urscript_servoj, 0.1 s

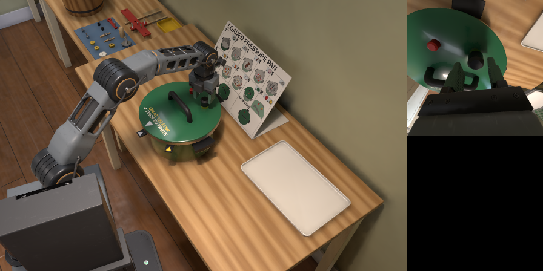R joints 68 44 67 0 68 162, 275 -529 227, 0 0 -100, -76 -65 0, 48. Torso joints 543. Base. Camera -696 -168 1254, 60 -22 -77, -35 -94 0
servoj([1.1832, 0.7735, 1.1751, -0.0034, 1.1905, 2.8190])
rq_move(125)
set_torso([0.543])
set_base([0.000, 0.000, 0.0000])

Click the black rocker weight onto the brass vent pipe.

servoj([1.1849, 0.6332, 1.3252, -0.0034, 1.1817, 2.8174])
rq_move(17)
set_base([0.000, 0.000, -0.0001])
